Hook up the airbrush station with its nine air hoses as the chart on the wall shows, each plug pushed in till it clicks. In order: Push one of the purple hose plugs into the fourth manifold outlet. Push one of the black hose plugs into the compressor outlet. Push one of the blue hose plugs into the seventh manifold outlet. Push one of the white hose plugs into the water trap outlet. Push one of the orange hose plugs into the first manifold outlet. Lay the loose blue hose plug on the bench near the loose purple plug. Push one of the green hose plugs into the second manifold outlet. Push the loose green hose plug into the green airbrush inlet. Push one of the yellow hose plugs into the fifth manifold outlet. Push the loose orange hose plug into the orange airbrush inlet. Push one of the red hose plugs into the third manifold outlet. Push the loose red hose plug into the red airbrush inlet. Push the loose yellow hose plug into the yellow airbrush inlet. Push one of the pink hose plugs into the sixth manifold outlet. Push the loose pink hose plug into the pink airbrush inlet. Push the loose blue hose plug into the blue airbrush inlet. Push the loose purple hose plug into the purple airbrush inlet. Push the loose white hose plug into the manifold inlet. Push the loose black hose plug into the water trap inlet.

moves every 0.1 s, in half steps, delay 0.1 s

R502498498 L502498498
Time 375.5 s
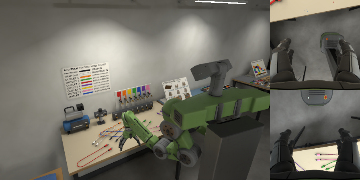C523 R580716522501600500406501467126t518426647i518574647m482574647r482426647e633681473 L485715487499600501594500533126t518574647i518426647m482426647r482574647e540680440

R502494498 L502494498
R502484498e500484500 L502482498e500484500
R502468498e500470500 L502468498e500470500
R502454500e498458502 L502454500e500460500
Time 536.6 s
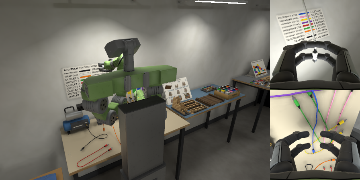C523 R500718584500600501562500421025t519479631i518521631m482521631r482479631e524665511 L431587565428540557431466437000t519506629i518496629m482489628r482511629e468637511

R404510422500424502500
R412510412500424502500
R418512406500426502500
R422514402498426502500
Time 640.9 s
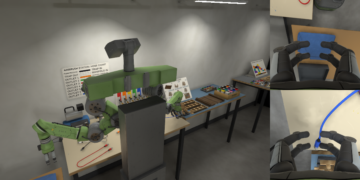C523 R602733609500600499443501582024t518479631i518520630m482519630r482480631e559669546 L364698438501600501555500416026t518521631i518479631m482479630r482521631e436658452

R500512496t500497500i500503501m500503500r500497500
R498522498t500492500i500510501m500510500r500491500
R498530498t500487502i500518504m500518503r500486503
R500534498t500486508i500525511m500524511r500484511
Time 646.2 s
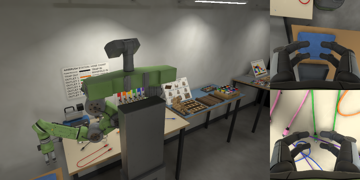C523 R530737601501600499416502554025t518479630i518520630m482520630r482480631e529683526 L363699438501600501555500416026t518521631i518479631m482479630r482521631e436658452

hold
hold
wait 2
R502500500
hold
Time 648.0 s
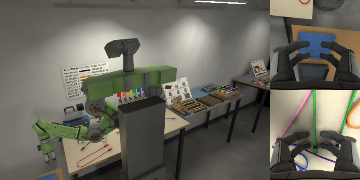C523 R529748598501600499413501548024t518479630i518520630m482520630r482480630e528685522 L363699438501600501555500416026t518521631i518479631m482479630r482521631e436658452

R510504510r500504501
R504504504i500496501m500496501r500504501
Rt500502500i500495500m500495500r500505500
Rt500502500i500495500m500495500r500505500
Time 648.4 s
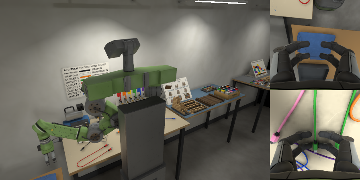C523 R530748601501600500413501548015t518485631i518516630m482516631r482484631e529685525 L363699438501600501555500416026t518521631i518479631m482479630r482521631e436658452

Rt500503500i500495500m500498500r500502500
Rt500503500i500495500m500501500r500499500
Rt500503500i500495500
Rt500503500i500495500
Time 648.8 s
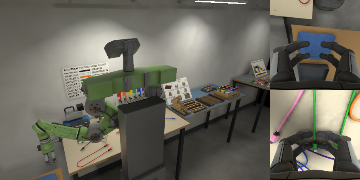C523 R530748601501600500413501548006t518488630i518510630m482514631r482486631e529685525 L363699438501600501555500416026t518521631i518479631m482479630r482521631e436658452

Rt500503500i500495500
Rt500504500
Ri500495500
R502502496t500499500i500499500m500499500
R502498496t500506495i500489493m500489494r500511494
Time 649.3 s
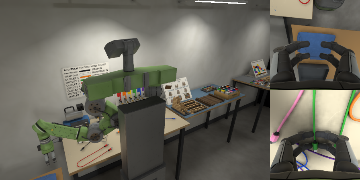C523 R530748601501600500412501548001t518491631i518508631m482515631r482485631e529685525 L363699438501600501555500416026t518521631i518479631m482479630r482521631e436658452

R496496488t500513490i500479485m500479487r500521487
R490492478t500518486i500474478m500474481r500526481
R485492468t500516489i500476481m500478485r500523485
R483492464t500516489i500476481m500477485r500524484
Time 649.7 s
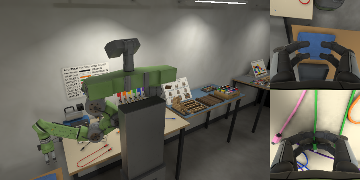C523 R529748599501600499412501548000t518492630i518506630m482512629r482487629e528685522 L363699438501600501555500416026t518521631i518479631m482479630r482521631e436658452

R485486468i500476481m500476484
R488478476t501516488i500476481r500525483
R494472488m500476483
R498474496
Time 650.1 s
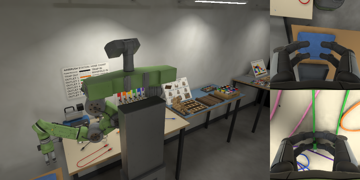C523 R526744593501600500412501548000t518493629i518505629m482512629r482487629e528686516 L363699438501600501555500416026t518521631i518479631m482479630r482521631e436658452

R500484500i500476481
R500494500
hold
hold
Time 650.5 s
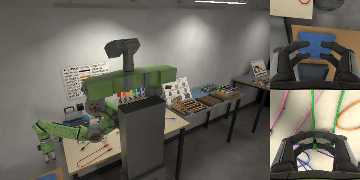C523 R525741593501600499413501548000t519493629i518504629m482512629r482487629e528685516 L363699438501600501555500416026t518521631i518479631m482479630r482521631e436658452

hold
hold
hold
hold
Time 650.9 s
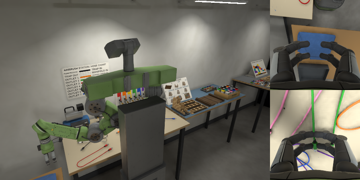C523 R525741593501600499412501548000t519493629i518504629m482512629r482487629e528685516 L363699438501600501555500416026t518521631i518479631m482479630r482521631e436658452

hold
hold
hold
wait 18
R494484498500494500500
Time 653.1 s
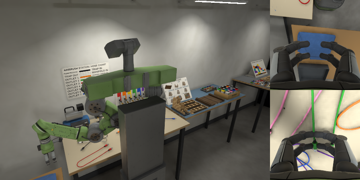C523 R526741593501600499412501548000t519493629i518504629m482512629r482487629e528685516 L363699438501600501555500416026t518521631i518479631m482479630r482521631e436658452

R484468498500488500500
R466448499500480500500r500526482
R448438501500470500500
R426444505500466500500
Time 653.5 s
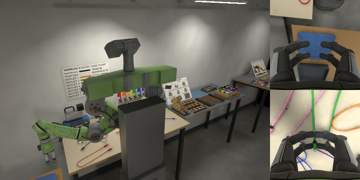C523 R522735593501600500409501541000t519493629i518504629m482512629r482487629e527684517 L363699438501600501555500416026t518521631i518479631m482479630r482521631e436658452

R408458504498464500500
R396468504498464502500
R392474504500464502500
R390478504500464502500
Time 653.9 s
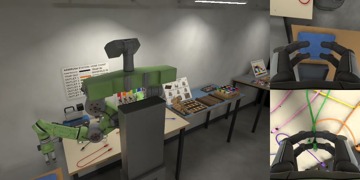C523 R503725594502600500401502515000t519493629i518504629m482512629r482487629e522681522 L363699438501600501555500416026t518521631i518479631m482479630r482521631e436658452

R394478504500462502500
R408482508500464502500
R430486515500464502500
R479498530500464502500
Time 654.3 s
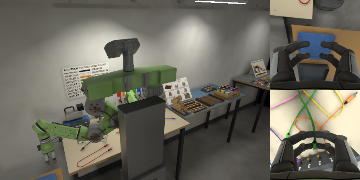C523 R480721595502600500401502487000t519493629i518504629m482512629r482487630e514677529 L363699438501600501555500416026t518521631i518479631m482479630r482521631e436658452

R527512547500464502500
R555528555500466502500
R561540555502470502500
R541546551502478500500
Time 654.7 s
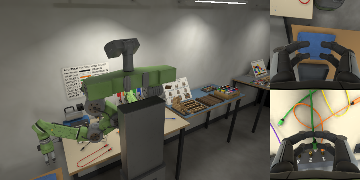C523 R482723605502600500408501461000t519493629i518504629m482512629r482487630e512675536 L363699438501600501555500416026t518521631i518479631m482479630r482521631e436658451

R515548544502486500500
R495540538
R485532532
R486520524m500475483
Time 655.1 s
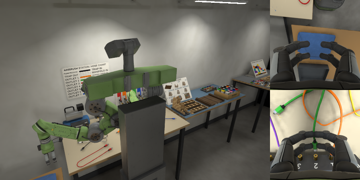C523 R486733615501600500413501451000t519493629i518504629m482512629r482487630e512674543 L364699438501600501555500416026t518521631i518479631m482479630r482521631e436658452

R492508514
R498500506
hold
hold
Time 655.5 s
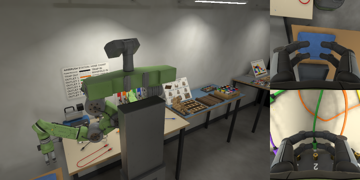C523 R484736619501600500413501451000t519493629i518504629m482512629r482487630e511672547 L363699438501600501555500416026t518521631i518479631m482479630r482521631e436658452

hold
hold
hold
hold
hold
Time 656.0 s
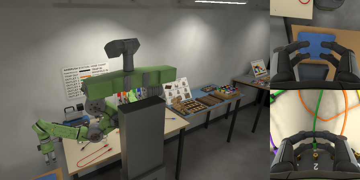C523 R484736619501600501413501451000t519493629i518504629m482511629r482487630e511672547 L363699438501600501555500416026t518521631i518479631m482479630r482521631e436658452

hold
hold
hold
hold
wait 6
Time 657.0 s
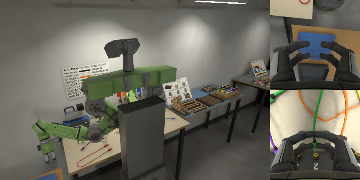C523 R484736619501600501413501451000t519493629i518504629m482511629r482487630e511672547 L363699438501600501555500416026t518521631i518479631m482479630r482521631e436658452

hold
hold
hold
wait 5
R494498510
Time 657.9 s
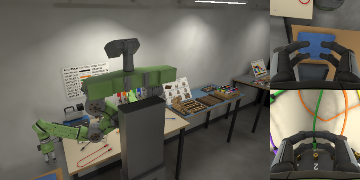C523 R484736619501600501413501451000t519493629i518504629m482511629r482487630e511672547 L363699438501600501555500416026t518521631i518479631m482479630r482521631e436658452

R486498520
R486498520
R492498514
R494498512
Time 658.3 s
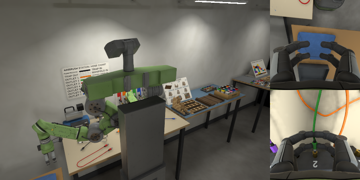C523 R482736622501600500413501451000t519493629i518504629m482511629r482487630e509670550 L363699438501600501555500416026t518521631i518479631m482479630r482521631e436658452

R494498512i500476481
R494496514
R492496518m500476482
R490498518
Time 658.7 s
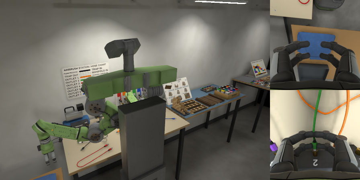C523 R481736624501600500413501451000t519493629i518504629m482511629r482487630e508668552 L364699437501600501555500416026t518521631i518479631m482479630r482521631e436658452

R492498516
Rt499516488
hold
hold
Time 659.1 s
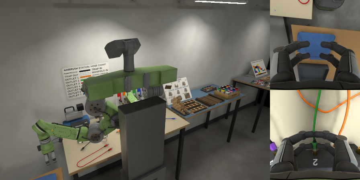C523 R481737624501600501413501451000t519493630i518504629m482511629r482487630e508667554 L364698437501600501555500416026t518521631i518479631m482479630r482521631e436658451

Ri500475480r500527481
Rm500475482
hold
hold
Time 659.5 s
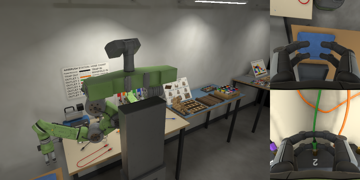C523 R480737624501600501413501451000t519493630i518504630m482511629r482487630e508667554 L364698437501600501555500416026t518521631i518479631m482479630r482521631e436658451

R496494510t499517487
R498494504
R502494500
R502494496
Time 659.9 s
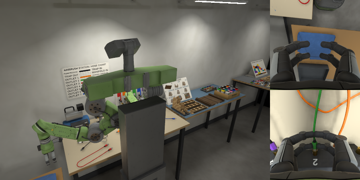C523 R481737624501600501413501451000t518494630i518504630m482511629r482487630e508668552 L363699438501600501555500417026t518521631i518479631m482479630r482521631e436658452

R502494494
hold
R502496496
hold
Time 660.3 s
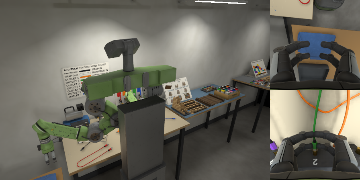C523 R481736624501600501413501451000t518494630i518504630m482511629r482487630e508669552 L363699438501600501555500417026t518521631i518479631m482479630r482521631e436658452

hold
hold
R502498496
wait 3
Rt500512490i500481485m500480486r500522485
Rt500499497i500497495m500494495r500508494
Rt500489500i500513500m500507500r500495499
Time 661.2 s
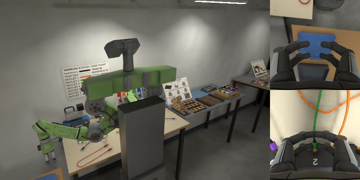C523 R481736624501600501413501451000t518493630i518504630m482511630r482487630e508668552 L363699438501600501555500416026t518521631i518479631m482479630r482521631e436658452

Rt500486501i500517501m500510501r500492500
Rt500486502i500518501m500511502r500491501
Rt500493501i500509501m500507502r500494502
Rt500499500i500503501m500502501r500498501
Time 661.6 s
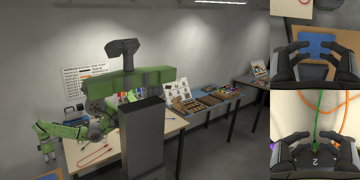C523 R481736624501600501413501451025t518479631i518520630m482520630r482480630e508668552 L363699438501600501555500416026t518521631i518479631m482479630r482521631e436658452

Ri500499500
Ri500499500m500499500r500501500
Ri500499500
R502498500
hold
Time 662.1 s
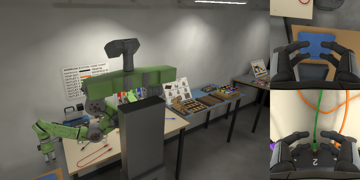C523 R481736624501600501413501451025t518479631i518521630m482521631r482479631e508668552 L363699438501600501555500416026t518521631i518479631m482479630r482521631e436658451

R500496500
R500492498
R504482492
R510472486
